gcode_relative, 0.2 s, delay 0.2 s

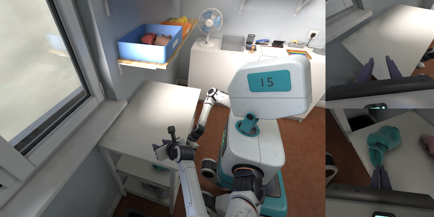R 384 -78 483, 39 48 -79, 77 -64 0, 4. L 448 134 881, 56 -49 -67, -66 -75 -1, 44. Base. Camera 254 578 1545, 27 -70 -66, -94 -34 -2

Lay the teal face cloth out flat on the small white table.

T1 G91 G1 X-11.1 Y-34.5 Z10.9 A0.0 B0.2 C-1.2 S0.0
